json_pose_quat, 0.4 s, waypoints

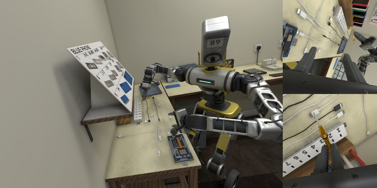R 353 -348 150, 41 -1 -91, 71 63 32, 8. L 429 -9 145, -21 -87 -45, -14 -43 89, 59. Base. Camera 899 425 612, -51 -75 -41, -77 62 -17
{"right": {"position": [0.353, -0.348, 0.150], "rotation": [0.192, 0.423, 0.881, 0.088], "gripper": 0.008}, "left": {"position": [0.429, -0.009, 0.145], "rotation": [0.521, 0.844, -0.115, -0.055], "gripper": 0.059}, "base": [0.000, 0.000, 0.000]}

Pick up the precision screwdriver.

{"right": {"position": [0.394, -0.268, 0.160], "rotation": [0.244, 0.329, 0.900, 0.152], "gripper": 0.006}, "left": {"position": [0.427, -0.027, 0.157], "rotation": [0.591, 0.798, -0.103, -0.063], "gripper": 0.052}}
